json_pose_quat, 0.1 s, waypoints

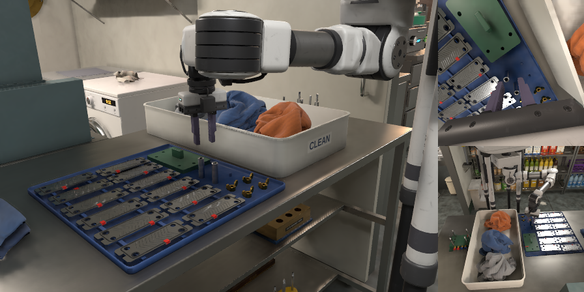R 614 11 107, 0 0 -100, -67 -74 0, 30. Base. Camera 205 821 403, 39 -86 -33, -91 -40 -3
{"arm": {"position": [0.614, 0.011, 0.107], "rotation": [0.001, 0.933, -0.359, 0.000], "gripper": 0.030}, "base": [0.000, 0.000, 0.000]}

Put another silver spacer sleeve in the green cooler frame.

{"arm": {"position": [0.619, 0.024, 0.090], "rotation": [-0.002, 0.935, -0.356, 0.002]}, "base": [0.000, 0.001, 0.001]}
